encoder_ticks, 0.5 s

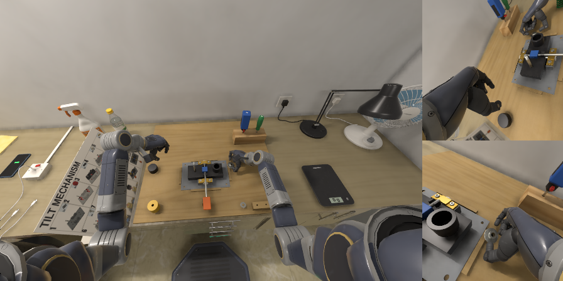R joints 25 17 -25 69 36 -53 -11, 539 -148 27, -8 37 -93, 99 12 -3, 27, tips 16 18 107, 16 76 108, 6 44 73, -10 40 65, -21 39 59. L joints 28 25 -25 93 33 -84 -38, 523 191 183, 4 4 -100, -76 65 -1, 20, tips 15 -22 124, 15 -71 125, 6 -43 74, -10 -40 66, -22 -39 60. Torso joints 671. Base. Head -4 50. Camera 111 -6 758, 64 -5 -77, -7 -100 0
2330,2243,1760,2827,2452,1448,1920,27,16,18,107,16,76,108,6,44,73,-10,40,65,-21,39,59,2372,2333,1762,3112,2422,1087,1617,20,15,-22,124,15,-71,125,6,-43,74,-10,-40,66,-22,-39,60,671,0,0,2048,2000,2616

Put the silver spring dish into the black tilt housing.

2323,2248,1760,2791,2466,1476,1903,30,16,16,106,16,78,107,6,44,74,-10,40,66,-21,39,60,2372,2333,1762,3112,2422,1087,1617,20,15,-22,124,15,-71,125,6,-44,74,-10,-40,66,-21,-39,60,671,0,0,2048,2000,2616
